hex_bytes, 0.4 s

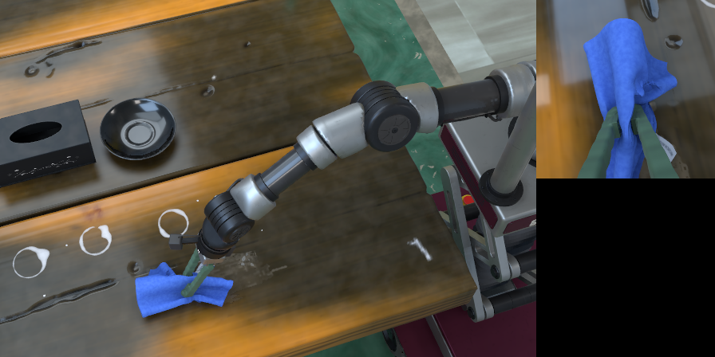R -134 1571 699, -35 93 -13, -32 1 95, 6. Camera 2354, 2 85 52, 100 -2 0

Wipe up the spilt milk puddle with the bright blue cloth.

83D891818800800800ED2
